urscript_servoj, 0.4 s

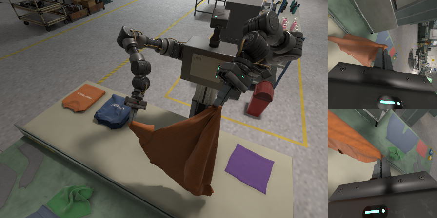R joints 122 32 -125 103 -46 -18 -73, 690 -230 1308, 72 9 -69, 57 -66 50, 3. L joints 138 16 -106 59 -68 15 6, 707 167 1629, 74 -19 -65, 42 -63 66, 2. Torso joints 938. Base. Camera 1150 183 2016, -63 -30 -72, -45 89 2
servoj([2.1343, 0.5572, -2.1772, 1.7931, -0.7975, -0.3112, -1.2738]) # right
rq_move(249) # right
servoj([2.4147, 0.2787, -1.8474, 1.0322, -1.1901, 0.2698, 0.1052]) # left
rq_move(249) # left
set_torso([0.938])
set_base([0.000, 0.000, 0.0000])

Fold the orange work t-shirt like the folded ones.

servoj([2.2289, 0.5538, -2.1517, 1.7002, -0.8800, -0.1750, -1.4374]) # right
rq_move(245) # right
servoj([2.4013, 0.2973, -1.8380, 0.9900, -1.2124, 0.2566, 0.1856]) # left
rq_move(251) # left
set_base([0.000, 0.000, -0.0004])
